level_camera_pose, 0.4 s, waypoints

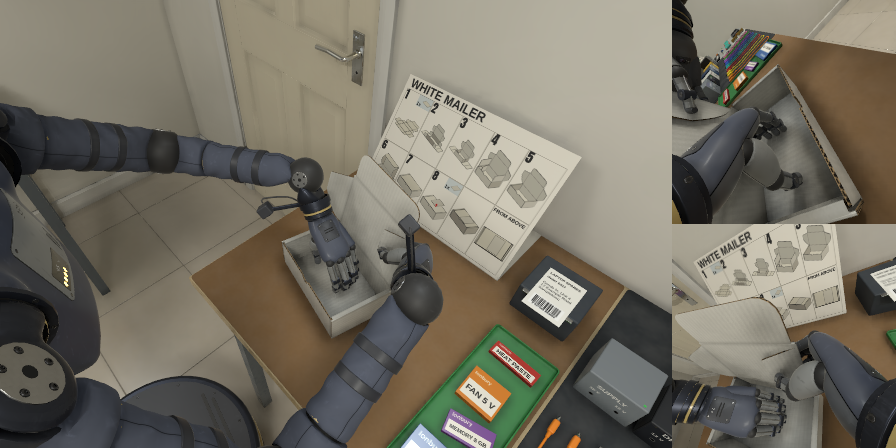R 101 633 499, -53 56 64, 84 25 48, 8, tips 16 39 122, 21 60 124, 4 63 124, -12 61 122, -28 63 109. L -12 751 528, 1 100 -1, -53 2 85, 70, tips 15 -3 124, 21 -88 126, 4 -88 125, -13 -90 122, -27 -91 108. Base. Camera 1569, 1 75 67, 100 -1 0
R525658375447556564584525548008t500500500i500500500m500500500r500500500l500500500 L497688382501600499447502585070t500500500i500500500m500500500r500500500l500500500 B500500500

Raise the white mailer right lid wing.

R526659374447556564584525548004t500501500i501499500m500499500l500499500 L496691382501600498447502585068t500498501i500499500
